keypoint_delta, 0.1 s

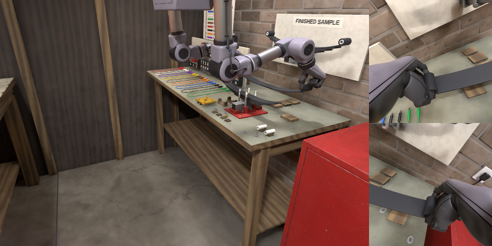R 538 329 1057, -5 99 12, 96 1 28, 0, tips 17 40 105, 21 50 106, 5 44 63, -12 42 56, -28 40 51. L 343 343 1490, 9 98 -19, -84 -3 -54, 0, tips 17 -42 106, 21 -52 107, 5 -45 63, -12 -43 56, -28 -40 51. Base. Camera 1353, 0 41 91, 100 1 0

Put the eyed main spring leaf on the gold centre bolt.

R466479482495501499504501502t501514493i499486490m500500500r500500500l500501499 L463481485500500499500500499t501486493i499515488m500500500r500500500l500500500
